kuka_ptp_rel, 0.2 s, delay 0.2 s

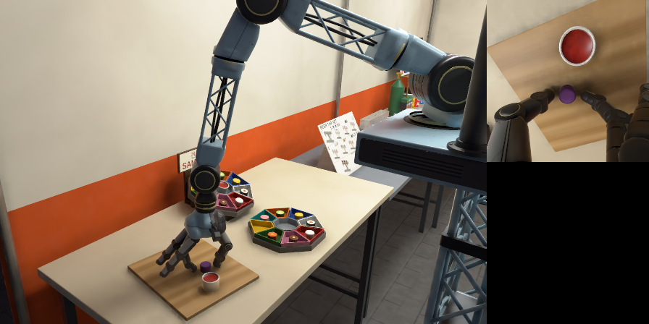R joints -40 63 1 105 -2 10 -18, 520 398 36, 1 2 -100, 50 87 3, 48, tips 0 -37 176, 30 124 157, 0 34 178, -30 124 157. Torso joints 751. Camera -190 1100 717, 59 -73 -34, -77 -64 1

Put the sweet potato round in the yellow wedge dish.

PTP_REL {A1 -0.11, A2 -0.01, A3 -0.01, A4 0.03, A5 0.04, A6 -0.02, A7 0.07}
GRIP(37.6)
SET_thumb({thumb_x 0.0, thumb_y 6.9, thumb_z -0.1})
SET_middle({middle_x 0.0, middle_y -7.5, middle_z 0.1})
